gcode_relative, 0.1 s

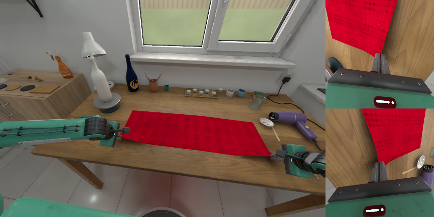R 454 -470 783, 53 0 -85, 85 -2 53, 3. L 467 290 782, 43 0 -90, -90 2 -43, 3. Camera 136 10 1307, 74 10 -66, 13 -99 0

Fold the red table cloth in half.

T1 G91 G1 X-0.3 Y-0.4 Z-0.1 A0.0 B0.0 C0.0 S21.6
T2 G91 G1 X-0.3 Y-0.4 Z0.1 A0.0 B0.0 C0.0 S21.7
